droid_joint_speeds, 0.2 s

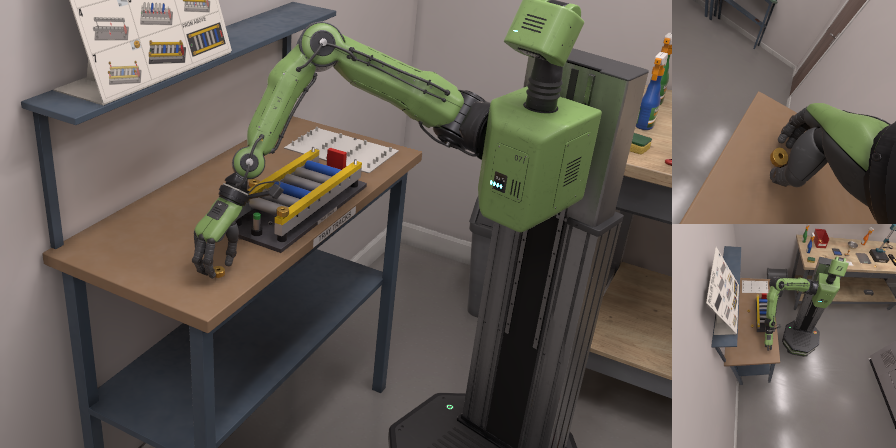R joints -49 135 95 1 131, 565 -386 21, 1 1 -100, 99 10 1, 40, tips 15 19 124, 24 74 125, 6 74 125, -10 41 66. Torso joints 611. Base. Camera 1485 796 964, -64 -59 -49, -70 71 5

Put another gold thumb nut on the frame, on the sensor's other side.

[-0.11, 0.09, 0.00, -0.10, 0.13, 0.58, 0.000, 0.000, 0.000, 0.000, 0.000, 0.000, 0.000, 0.000, 0.000, 0.000, 0.000, 0.000, 0.000, 0.000, 0.000, 0.00]
